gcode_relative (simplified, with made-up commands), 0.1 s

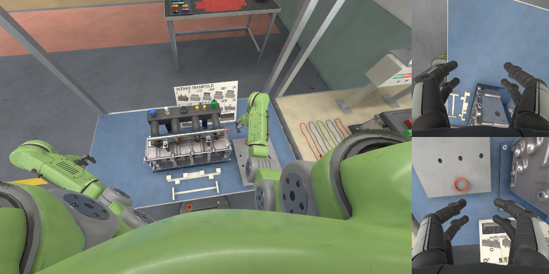R 501 -303 171, 3 1 -100, 7 100 1, 49, tips 18 -33 147, 18 32 146, -18 32 147, -18 -32 147. L 335 517 237, 0 -1 -100, 98 18 0, 84, tips 18 50 146, 18 -50 147, -18 -50 147, -18 50 147. Base. Camera 95 -8 936, 45 -6 -89, -14 -99 0

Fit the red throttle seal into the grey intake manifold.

T1 G91 G1 X-4.8 Y-13.1 Z-24.6 A0.3 B0.5 C0.9 S49.0
T2 G91 G1 X0.0 Y0.0 Z0.0 A0.0 B0.0 C0.0 S84.3
